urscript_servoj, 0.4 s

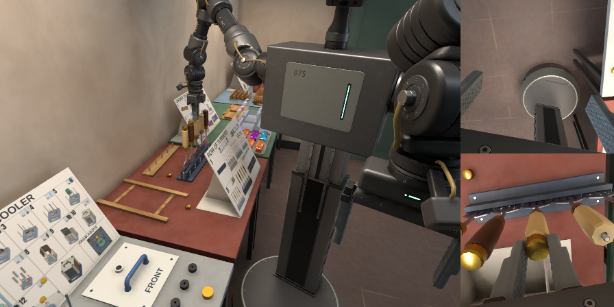R joints 31 137 -115 124 -13 5 138, -45 -615 269, 0 -1 -100, -92 -38 1, 23. L joints 129 21 -129 85 -71 38 147, 581 252 465, 0 0 -100, 0 -100 0, 110. Torso joints 837. Camera 917 219 747, -74 -48 -47, -56 83 3
servoj([0.5411, 2.3893, -2.0003, 2.1687, -0.2302, 0.0905, 2.4070]) # right
rq_move(201) # right
servoj([2.2494, 0.3689, -2.2442, 1.4785, -1.2451, 0.6580, 2.5727]) # left
rq_move(0) # left
set_torso([0.837])

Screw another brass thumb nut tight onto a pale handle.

servoj([0.5562, 2.3929, -1.9934, 2.1664, -0.2543, 0.0933, 2.7366]) # right
rq_move(255) # right
